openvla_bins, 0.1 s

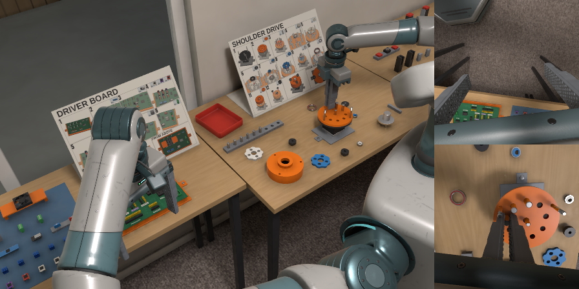R 400 -144 1541, 8 74 67, 38 60 -71, 9. L -137 168 865, 8 75 66, -63 55 -54, 128. Base. Camera 1046, -8 -74 -66

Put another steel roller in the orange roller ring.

128 128 128 128 128 128 0 128 128 128 128 128 128 255 128 128 128
